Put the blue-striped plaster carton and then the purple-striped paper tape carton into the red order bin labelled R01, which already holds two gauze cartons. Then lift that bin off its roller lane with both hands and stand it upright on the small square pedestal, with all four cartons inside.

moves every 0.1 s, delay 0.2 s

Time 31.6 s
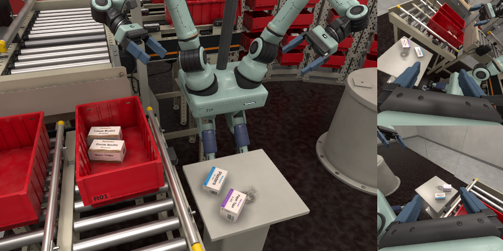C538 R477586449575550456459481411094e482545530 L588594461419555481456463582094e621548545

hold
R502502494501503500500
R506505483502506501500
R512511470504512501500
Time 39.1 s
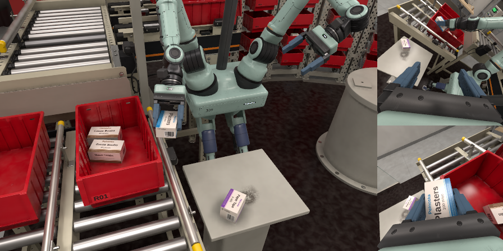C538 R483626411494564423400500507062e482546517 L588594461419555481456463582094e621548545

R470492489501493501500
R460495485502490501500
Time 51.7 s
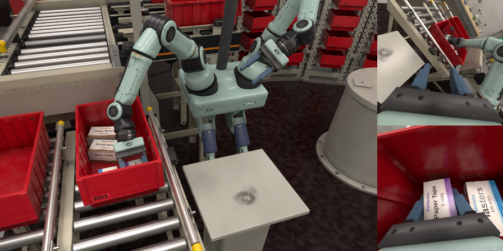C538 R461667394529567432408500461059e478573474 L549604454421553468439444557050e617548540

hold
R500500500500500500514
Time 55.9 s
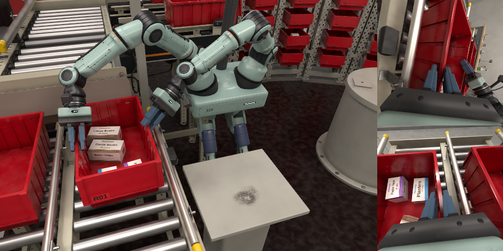C538 R416642404515567428406486468018e468573480 L465641431441558444441421480019e560576496

R498497499 L500493500
R498492499 L502487500
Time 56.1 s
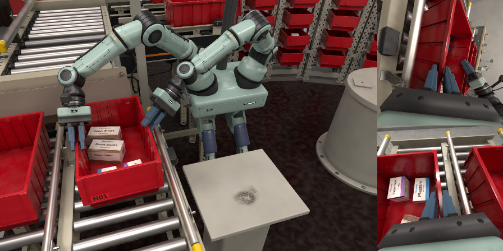C538 R416642404516568428406488467017e467573479 L465641431441559444441422480018e561576496

R498483499 L502479500
R498474498 L501471500
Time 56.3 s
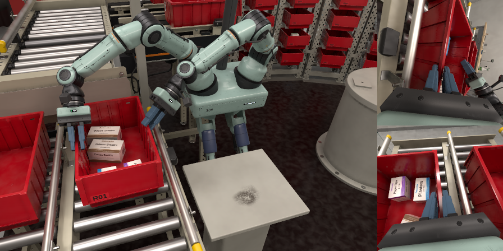C538 R416642404517568429407489466016e467574479 L466640431442559444440422481014e561576496

R498470499 L501465500
R498472499 L502466501
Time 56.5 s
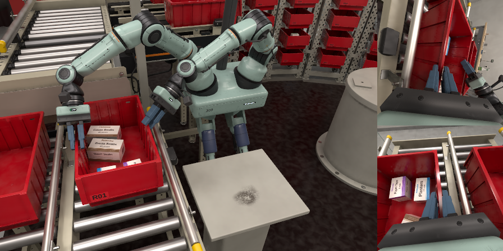C538 R416640404517568429406489466016e467573480 L466638431442559445440422480013e561576496

L501475500
R497489498
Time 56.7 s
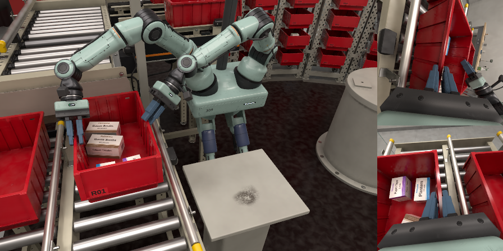C538 R417636404518568429407489466016e468572481 L466633431442559445440422480013e563574497

hold
L501492500
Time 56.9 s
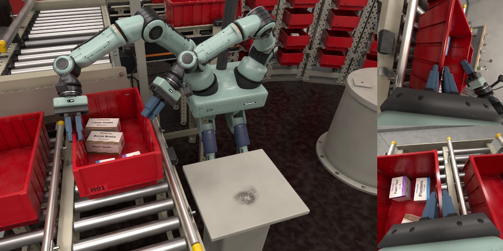C538 R417633404518568429407489466016e468571482 L466630431442559445440422480013e564574497

hold
L501493500
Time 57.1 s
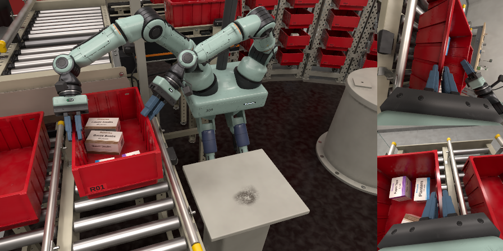C538 R417632404518568429407489466016e468570482 L466630431441559445440422480013e564573497

R497496498 L501491500
R497487498 L501481500
R498474498 L502468500
